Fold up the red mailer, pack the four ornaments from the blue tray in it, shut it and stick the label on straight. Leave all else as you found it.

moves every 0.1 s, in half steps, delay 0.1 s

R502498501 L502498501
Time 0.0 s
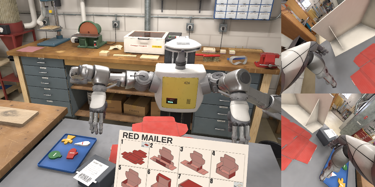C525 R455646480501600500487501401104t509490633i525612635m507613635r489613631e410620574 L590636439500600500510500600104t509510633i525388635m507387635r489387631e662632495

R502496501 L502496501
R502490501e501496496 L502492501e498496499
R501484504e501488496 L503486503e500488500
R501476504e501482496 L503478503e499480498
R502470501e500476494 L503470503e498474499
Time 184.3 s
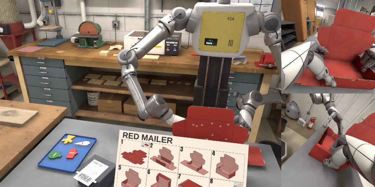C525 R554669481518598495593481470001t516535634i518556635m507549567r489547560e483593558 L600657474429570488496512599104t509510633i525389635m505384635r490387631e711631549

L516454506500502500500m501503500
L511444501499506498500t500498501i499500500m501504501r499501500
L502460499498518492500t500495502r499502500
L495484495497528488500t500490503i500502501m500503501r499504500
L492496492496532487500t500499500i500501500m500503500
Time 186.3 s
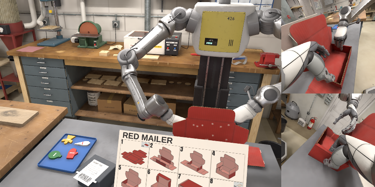C525 R554669481518598495593481470001t516535634i518556635m507549567r489547560e483593559 L594648472479594528587505549074t511494634i525405635m506404635r489405631e710569483

L487496497496532485500t501497500i500504500m500505500r500503500e404392448
L485498498494532487500t500497500m500502500r500503500
L484504500488532493500t500499500i500501500r500501500
L482508503483532499500t500497500i500503500m500503500r500503500
L483512505482532501500t500497500i500502500m500501500
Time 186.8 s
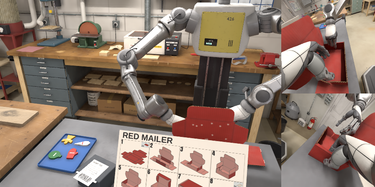C525 R554669481519598495593481470001t516536634i518556635m507549567r489547560e483593559 L591648472497597524598499520064t512489634i525409635m506408635r489409631e689545471

L483512505482532503500t500493500i500504500m500503500r500503500
L481512507482530503500t500499500i500502500m500503500
L482512509482530503500t500498500i500502500m500502500r500502500
L484512509482532503500t500494499i500504499m500503499r500502500
L485512506482530503500t500501500i500501500m500501500
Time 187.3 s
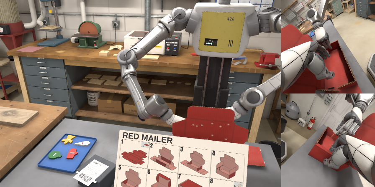C525 R554669481519598495593481470001t516535634i518556635m507549567r489547560e483593559 L586652472499600509600502493056t513485634i525413636m506412635r489412631e678543470

L491508505490518501500t500497500i500503500m500502500
Lt500502500i500499500
Lt500501500i500499500
hold
hold
hold
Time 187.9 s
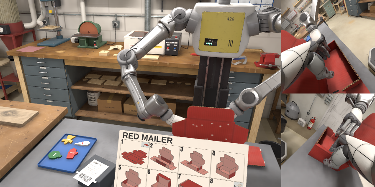C525 R554669481519598495593481470001t516535634i518556635m507549567r489547560e483593559 L584653473499600501598501478053t513483634i525414635m506414635r489414631e672542469

L503500503
hold
hold
hold
L500534500
L499570496
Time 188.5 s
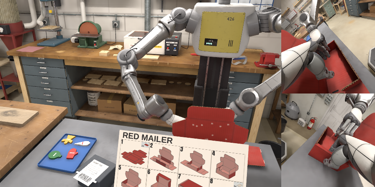C525 R554669481519598495593481470001t516535634i518556635m507549567r489547560e483593559 L584654473499600501598501478053t513484634i525414635m506414635r489414631e673543469

L499580496
L498568499499500502500
L501550502
L503534503
R501500502 L502528501
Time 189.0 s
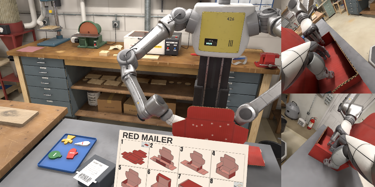C525 R554669481519598495593481470001t516535634i518556635m507549567r489547560e483593559 L583671472498600501598502478053t513484634i525414635m506414635r489414631e670559470

R501496502 L502528499
R499492502 L504522499
R500490500t500507499i501494498 L504522499
Rt500502500i500497499 Lt500499501
R502492499t500499500i500499500
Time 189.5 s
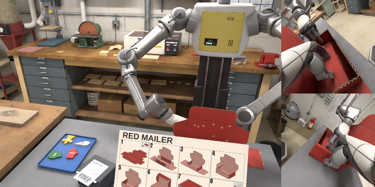C525 R554669482519598495593481470001t516537634i518558635m507549568r489547560e483593559 L583674472499600500598501479054t513485633i525415635m506415635r489414631e669561471

Rt500499499i500500499
Rt500499499i500500499 Lt500498501m500499501
Rt500499500
Rt499497500i500502500
Rt499495500i499508500m500500502r500499503
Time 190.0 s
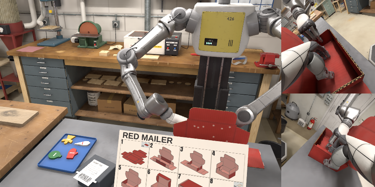C525 R554668482519598495593480470004t516534634i517560635m507549568r489547560e482593559 L583674472499600500598501479054t513485634i525415635m506415635r489414631e669561471

Rt499496500i499510499m500500505r500497507 Lt500498501m501498501
Rt500499500i499509499m500499504r500497507 Li500499501
Rm500499507r500498506 Lt500498500
Rt500502500m500500504r500499504 Lt500498500
Rm499501504r500500503 Li499499500
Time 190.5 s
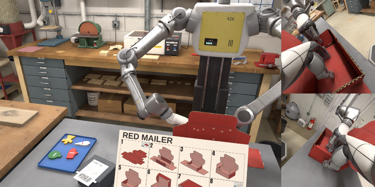C525 R554668482519598495593480470014t515530634i516572635m507548573r489544567e482592559 L583674472499600500598501479054t513485635i525415636m507415635r489414631e669561471

Ri500498501m499500502 Lt500497500m500498501
Ri500497501m500500502
Ri500496501m500500502 Li499499500
Ri500496500m500500502
Ri500496499m500500502 Li500499500
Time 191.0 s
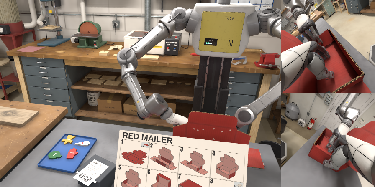C525 R554668482519598495593480470013t515532634i516573636m507548578r489544571e482592559 L583674472499600500598501479054t513485634i525415636m507415635r489414631e669561471

Ri500496499m500499503
Ri500496499
Ri500495499
Rt500499500i500497499
R504504499505498511500t500501500i501496499m500501501 Lt501496501
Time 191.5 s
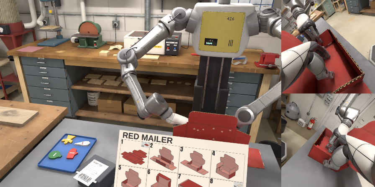C525 R554667482519598495593480470011t515532634i516571636m507546580r489544571e482592559 L583674472499600500598501479054t513485634i524414635m507415635r489414631e669561471

R508506500509498525500t500505499i501493498m500501499r500500499
R511506501509498533500t501511498i502488497m500500497r500500497 Lm499498501
R511508501510498535500t501513496i502486496m500500497r500500497
R511508501509498533500t501516495i502485495m500500497r500500497 Li501499500
R511510501511498530500t501518494i502486495m500500497r500500497 Lt501496500m499497501
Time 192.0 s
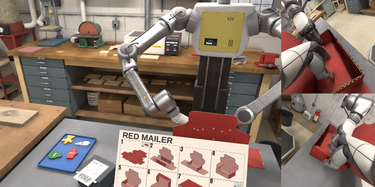C525 R554669482497600501595503470003t516535633i517563634m507547575r489544568e483581547 L583674472499600500598501479054t513484634i524414635m507414635r489414631e669561471

R509516502509498525500t501519493m500500497r500500497
R505524503505500517500t502521492i503487495m500500497r500501497
R501524502503500510500t503527489i503484493m500500497r500501497 Lm500498501
R497522503t502527490i503482492m500501497r500501497
Rt503527489r500501497
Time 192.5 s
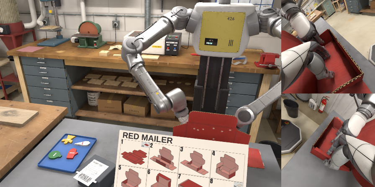C525 R555670482478597506593523471002t516534633i519559632m507547570r489545564e489573536 L583674472499600500598501479054t513484634i525413635m506413635r489414631e669561471

R493520504t502527489m500501498
R493518504501498498500t502527489r500501499 Li500501500m500499501
R493514504500500494500t502527490r500501499 Li499501500
R493512504500500492500t502526490
R493510504498500492500t502526490
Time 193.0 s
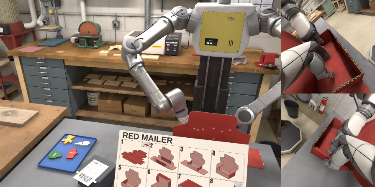C525 R554670482480598506593521471002t516535633i518559632m507548568r489546560e488574537 L583674472499600500598501479054t513484634i525413635m506413635r489414631e669561471

R495510504498500494500t502526490 Lt500497500i500501500m500500501
Rt502526490
Rt502525490 Li500501500
Rt502525490i503481491
Rt502525490
